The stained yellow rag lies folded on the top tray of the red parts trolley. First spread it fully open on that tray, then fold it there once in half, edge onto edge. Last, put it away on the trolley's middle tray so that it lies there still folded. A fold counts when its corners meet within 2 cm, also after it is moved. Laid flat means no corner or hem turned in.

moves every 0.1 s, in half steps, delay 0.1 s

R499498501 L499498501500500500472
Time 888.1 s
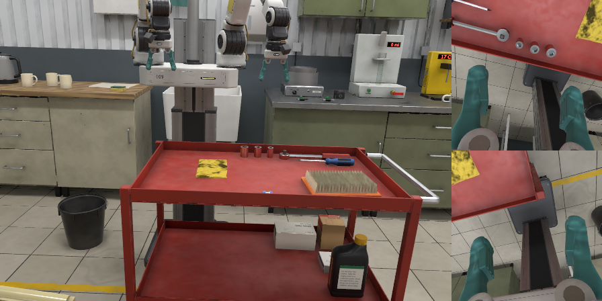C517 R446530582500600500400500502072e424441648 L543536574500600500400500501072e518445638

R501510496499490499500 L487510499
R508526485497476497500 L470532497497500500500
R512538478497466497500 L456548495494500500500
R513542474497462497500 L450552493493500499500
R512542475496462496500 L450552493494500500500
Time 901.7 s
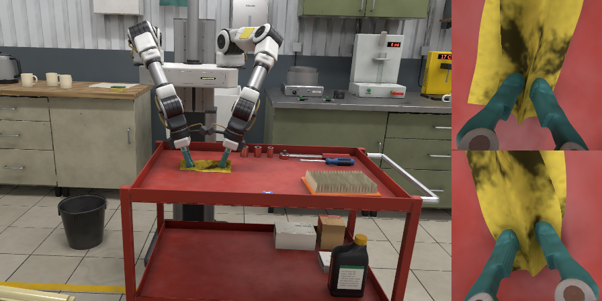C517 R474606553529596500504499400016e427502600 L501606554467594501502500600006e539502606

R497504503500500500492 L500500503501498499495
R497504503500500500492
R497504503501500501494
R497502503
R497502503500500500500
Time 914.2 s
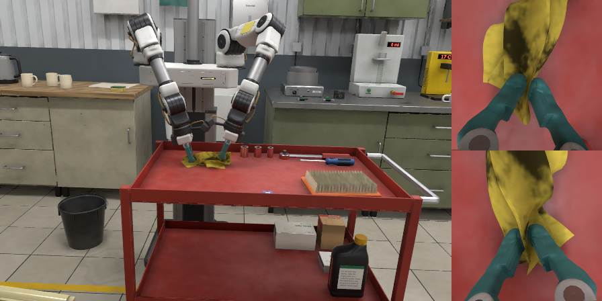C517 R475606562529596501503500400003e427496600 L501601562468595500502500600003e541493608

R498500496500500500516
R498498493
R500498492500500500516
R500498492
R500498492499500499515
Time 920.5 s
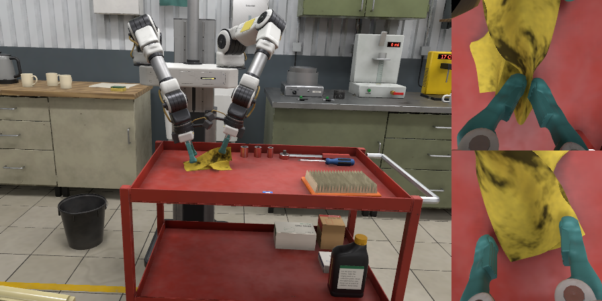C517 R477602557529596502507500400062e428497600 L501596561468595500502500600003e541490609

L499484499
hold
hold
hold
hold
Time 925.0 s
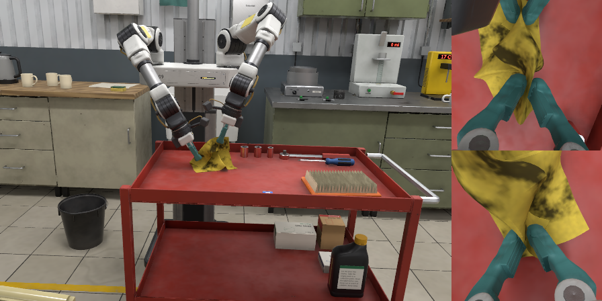C517 R482601555549587506513500401002e418505599 L499587560468595500502500600003e541484611

hold
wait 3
R494478513499504513500 L500492506
R490458523498508526500 L502488513
R489446527499510534500 L505486515
R490446532498510536500 L505484521501500501500
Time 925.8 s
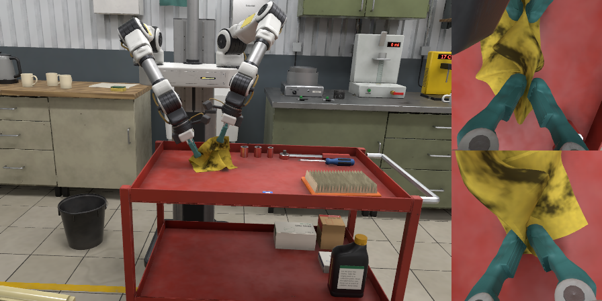C517 R481598557543590504510500401002e421498600 L499586561468595500502500600003e542483612

R491442543499508534500 L506480529
R490438556499508531500 L504474544
R494438570500508527500 L503466559
R495442580500506521500 L502460572
R499444585501504517500 L502458578
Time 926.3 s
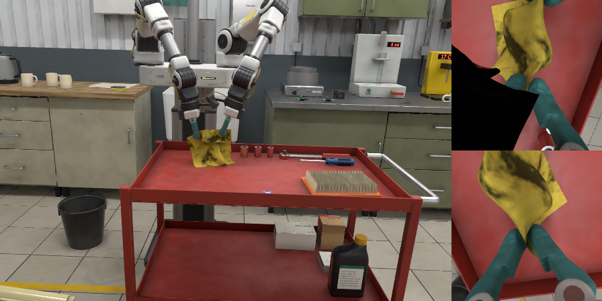C517 R479584568518598500502500400002e434475608 L500581570467594500501500600003e544475617

R497444587502504515500 L504458579
R497446587501506514500 L502458578
R498450582502504513500 L502462575
R499466555500502508500 L500474551
R498486526502502504500
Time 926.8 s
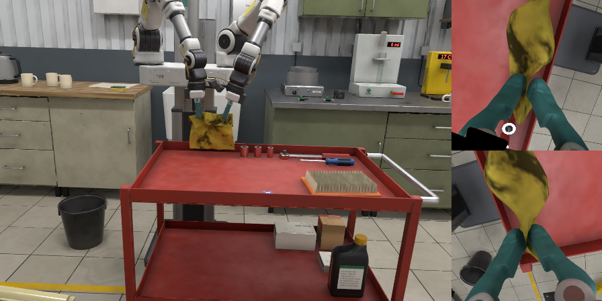C517 R479571588506600499499499400002e439458623 L502571588467594500501500600003e545461630

L497498503
R497500500
hold
hold
hold
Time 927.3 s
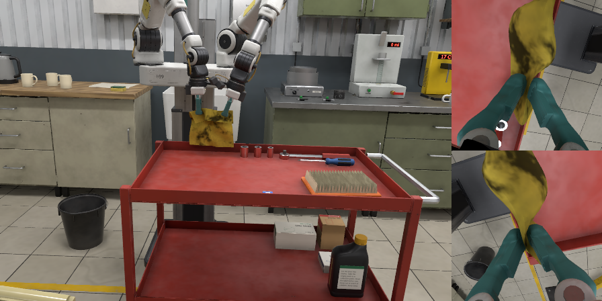C517 R479569591504600500498500400002e439457625 L502570591467594501502499600003e545460632

hold
hold
hold
hold
hold
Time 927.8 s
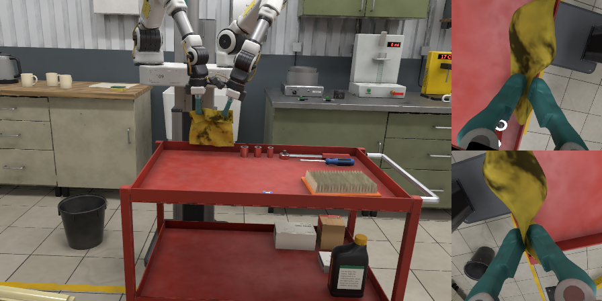C517 R479569591504600500498500400002e439457625 L502570591467594501502500600003e545460632

hold
hold
R499498501
hold
hold
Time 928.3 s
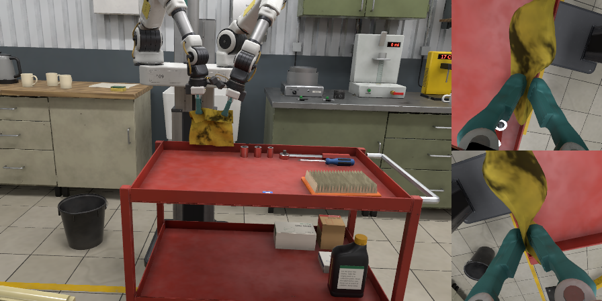C517 R479569591504600500498500400002e439457625 L502570591467594501502500600003e545460632

hold
hold
hold
hold
hold
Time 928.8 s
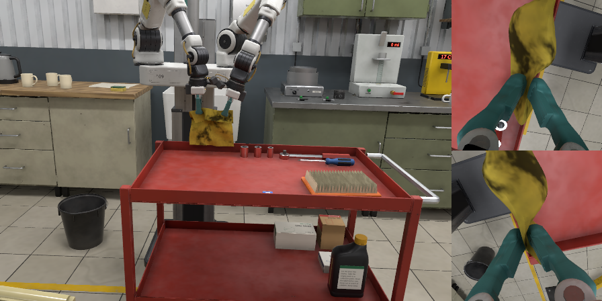C517 R479569591504600500498500400002e439457625 L502570591467594501502500600003e545460632

hold
hold
hold
hold
hold
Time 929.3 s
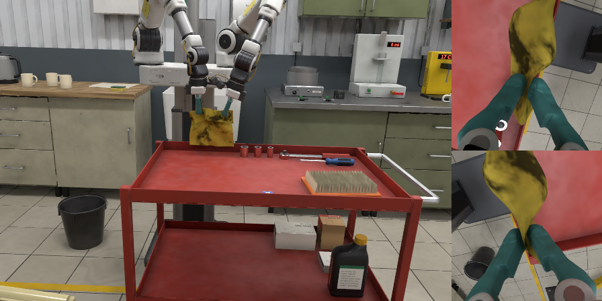C517 R479569591504600500498500400002e439457625 L502570591467594501502500600003e545460632

hold
hold
hold
hold
hold
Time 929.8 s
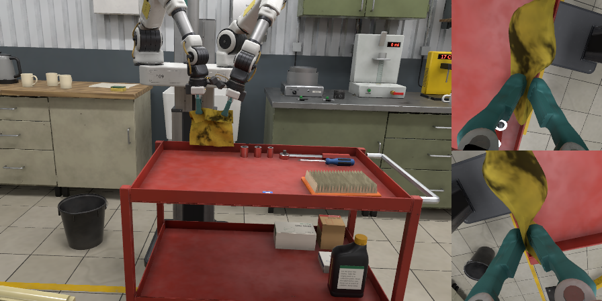C517 R479569591504600500498500400002e439457625 L502570591467594501502500600003e545460632

R494518471 L500518470499500499500
R490538437497498500500 L501536436496500499500
R491544411494498500500 L500544414493498499500
R494538405492500500500 L500538408491498498500
R495534407487502499500 L498534409490500499500
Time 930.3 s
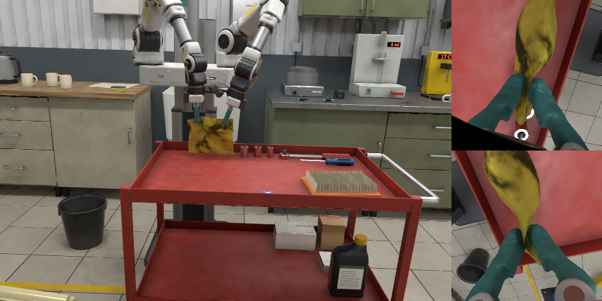C517 R478576579503600499499499400002e440464618 L502577578467594499501502600003e545467625

R495534410483502498500 L497534414487500499500
R496538415474506498500 L499540418484500499500
R497544419466510499500 L498544422480500498500
R498544428460512499500 L498544431479498500500
R498542439459514501500 L499542442476498500500
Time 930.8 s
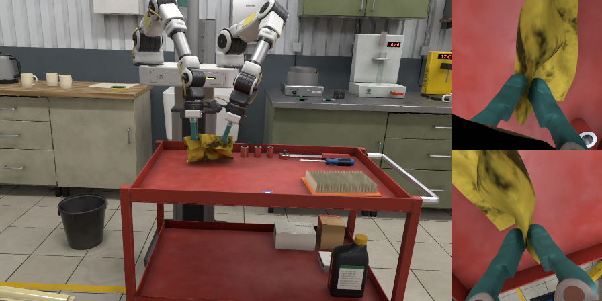C517 R477587557503598480494480402002e444477612 L502587557468594488502513599003e543481614

R498538452459514501500 L498542452475500501500
R500532462460512502500 L498536460476500500500
R500518476473508500500 L499522477484500499500
L500508492
hold
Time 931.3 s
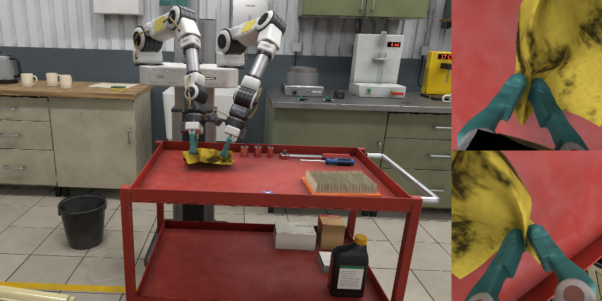C517 R477595547500589454485455412002e460487617 L502596547467591474501528596003e542491609

R496498502497500500500
hold
hold
hold
hold
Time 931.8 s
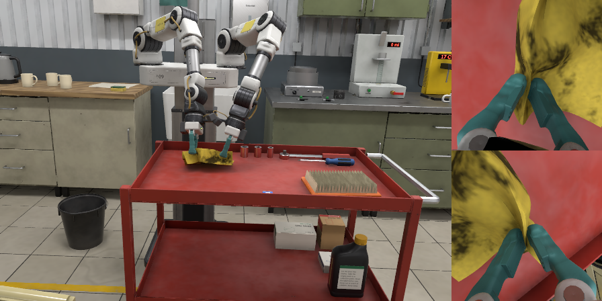C517 R477595547499588453485454413002e461488618 L502596547467591473501529596003e542491609

hold
R499512501492498500500 L496506502497500500500
R499524501485496502500 L496516502494500500500
R500528506489494503500 L497524506499500501500
R499528513500494503500 L500524508506500500500
R498528517517492502500 L499522510511500499500
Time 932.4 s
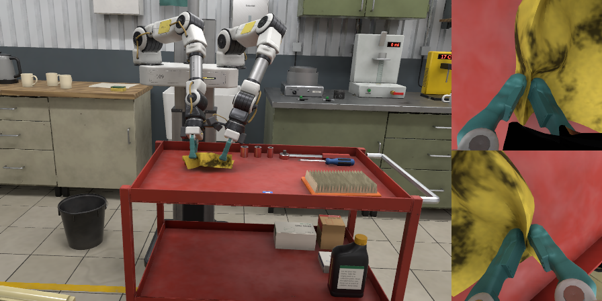C517 R477599547500585448488448415002e466492621 L502600548467590473501529596003e542493609

R497528519530492500500 L496520510515500498500
R498518514535492497500 L496516510520500499500
R499510513538494497500 L499510510521500500500
R500506508540494498500 L499506510521500500500
R500504508542494498500 L499506510520500499500
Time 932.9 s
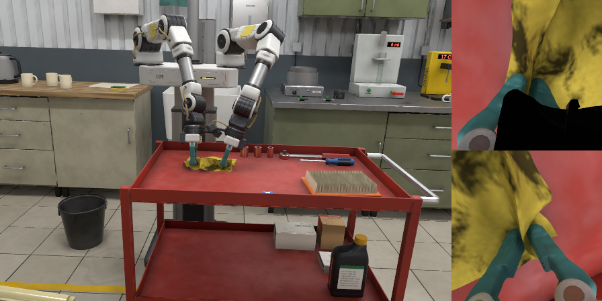C517 R477605551502596471494472404002e452494610 L502604550467593486501515599003e541499607

R499502504541494497500 L499504507520500499500
R497500503538494497500 L497502503520500499500
R497498503525494499500
hold
L499498504
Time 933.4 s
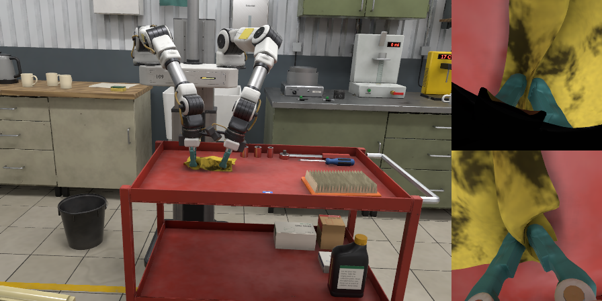C517 R477606551503600500499500400002e441505603 L501606550467595500501501600003e538503605

L499498504500500500500
hold
hold
R496502502
R497506503 L499502501501500499500
R497506500500504500510 L499504499503500500510
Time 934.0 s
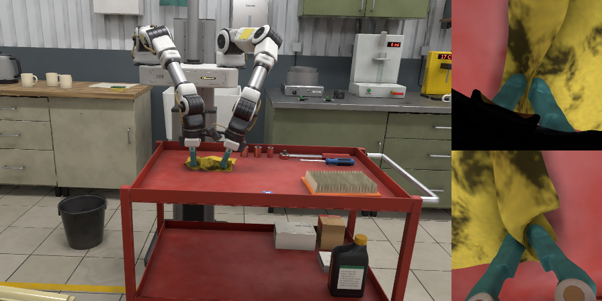C517 R477606551503600500499500400002e441506603 L502606551467595500501501600003e538503605

R498504496500510500508 L498502493503498500507
R497500492500514500517 L499498489500496500517
R495498490500514500500 L499498489
R495500490500514500517 L498498490500498500517
R495500490500514497500 L498498487500498500500
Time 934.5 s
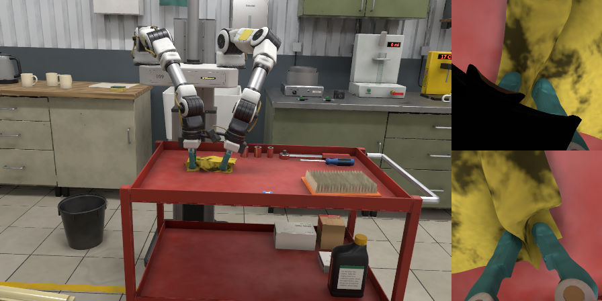C517 R477607550503600500491500400012e441508603 L502606549467595500500500600012e537505605

R494500492499516499527 L498498487499496499525
R492500490500516500500 L498500487
R492500490500514500536 L499500489500496500510
R492500490500514500500 L501500487
R492502490500512500511 L501498487500498500510
